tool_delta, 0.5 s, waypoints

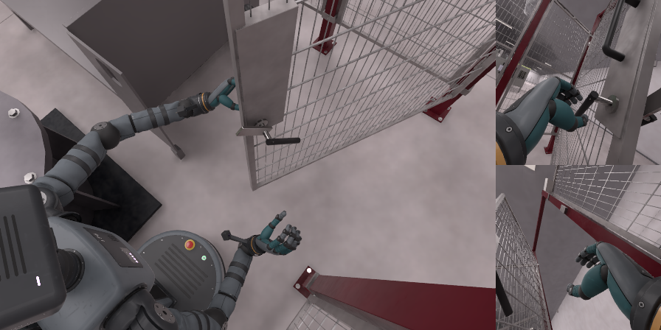R 67 821 128, 57 -50 65, 19 -69 -70, 52, tips 15 13 124, 21 80 126, 4 80 125, -12 81 122, -27 83 109. L -23 727 472, 91 8 -40, -35 66 -66, 33, tips 15 -23 124, 21 -70 126, 4 -71 125, -12 -71 122, -27 -74 110. Camera 1576, -5 94 35, 100 5 0

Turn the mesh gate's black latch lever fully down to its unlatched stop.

R500501499500500500501t500500500i500500500r500501500l500499500 L492497545499501504475t501485498i500515498m500511499r500515500l500515500
